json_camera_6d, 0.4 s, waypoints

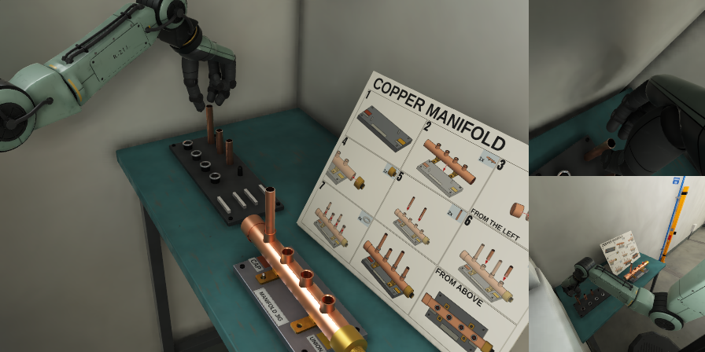R -120 -163 1224, 0 84 54, 61 -43 67, 25, tips 20 34 148, 31 78 150, 8 79 149, -13 48 80. Base. Camera 641, 0 -84 -54
{"arm": {"position": [-0.120, -0.163, 1.224], "rotation": [-0.793, -0.330, 0.512, 0.610, -0.428, 0.668], "gripper": 0.025, "thumb": [0.020, 0.034, 0.148], "index": [0.031, 0.078, 0.150], "middle": [0.008, 0.079, 0.149], "ring": [-0.013, 0.048, 0.080]}, "base": [0.000, 0.000, 0.000]}

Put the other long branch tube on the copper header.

{"arm": {"position": [-0.120, -0.124, 1.249], "rotation": [-0.793, -0.330, 0.512, 0.610, -0.429, 0.667], "gripper": 0.018, "thumb": [0.020, 0.038, 0.148], "index": [0.031, 0.074, 0.150], "middle": [0.009, 0.075, 0.149], "ring": [-0.013, 0.048, 0.079]}, "base": [0.000, 0.000, 0.000]}
